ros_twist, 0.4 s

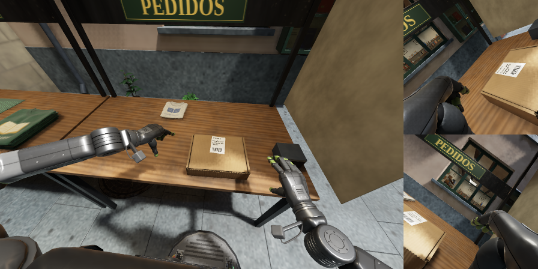R 342 -222 997, 70 13 -70, 69 11 71, 96, tips 15 -12 123, 21 106 124, 4 106 125, -13 107 122, -28 104 102. L 425 208 1022, 29 -18 -94, -81 48 -34, 70, tips 15 13 123, 15 -101 125, 6 -44 74, -10 -40 66, -22 -39 59. Base. Camera 71 9 1461, 69 8 -72, 11 -99 0

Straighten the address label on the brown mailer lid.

right_twist: {linear: {x: 0.002, y: -0.003, z: 0.000}, angular: {x: -0.01, y: 0.00, z: 0.01}}
right_gripper: {position: 0.096}
right_thumb: {thumb_x: 0.000, thumb_y: 0.000, thumb_z: 0.000}
right_index: {index_x: 0.000, index_y: 0.000, index_z: 0.000}
right_middle: {middle_x: 0.000, middle_y: 0.000, middle_z: 0.000}
right_ring: {ring_x: 0.000, ring_y: 0.000, ring_z: 0.000}
right_little: {little_x: 0.000, little_y: 0.000, little_z: 0.000}
left_twist: {linear: {x: -0.002, y: 0.004, z: 0.000}, angular: {x: 0.00, y: 0.00, z: 0.00}}
left_gripper: {position: 0.070}
left_thumb: {thumb_x: 0.000, thumb_y: 0.000, thumb_z: 0.000}
left_index: {index_x: 0.000, index_y: 0.000, index_z: 0.000}
left_middle: {middle_x: 0.000, middle_y: 0.000, middle_z: 0.000}
left_ring: {ring_x: 0.000, ring_y: 0.000, ring_z: 0.000}
left_little: {little_x: 0.000, little_y: 0.000, little_z: 0.000}
cmd_vel: {linear: {x: 0.000, y: 0.000}, angular: {z: 0.000}}
